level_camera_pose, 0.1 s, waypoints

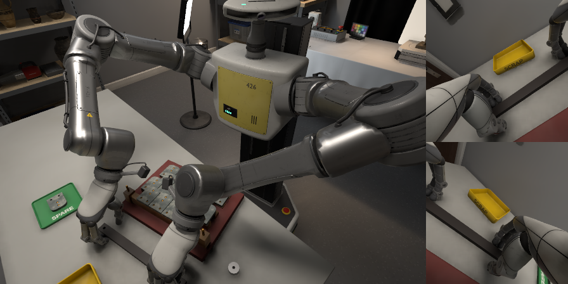R -289 571 341, 0 100 1, -53 1 -85, 38, tips 14 23 134, 26 77 136, 7 77 136, -11 44 71. L -113 571 230, 0 100 0, 53 0 85, 38, tips 14 -23 134, 26 -77 136, 7 -77 135, -11 -43 71. Base. Camera 589, -2 64 77, 100 4 0
R428643335500600501447501415038t500500500i500500500m500500500r500500500 L472643308500600500553500585038t500500500i500500500m500500500r500500500 B500500500

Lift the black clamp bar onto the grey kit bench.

R428634335501600499447500415042t500497500i500504500m500503500 L472634307500600500553500585038t500499500i500499500m500500499
